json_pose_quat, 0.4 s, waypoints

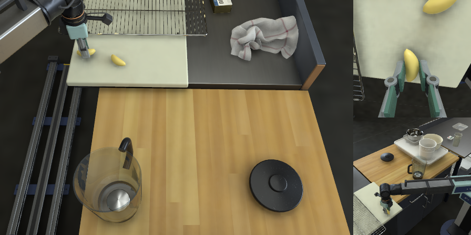R 671 -422 51, 0 0 -100, -98 -21 0, 22. Base. Camera -13 -676 792, 50 -5 -86, -2 -100 5
{"arm": {"position": [0.671, -0.422, 0.051], "rotation": [0.001, 0.777, -0.630, -0.002], "gripper": 0.022}, "base": [0.000, 0.000, 0.000]}

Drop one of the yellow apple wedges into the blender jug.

{"arm": {"position": [0.558, -0.456, 0.163], "rotation": [0.000, 0.776, -0.630, 0.000], "gripper": 0.014}}
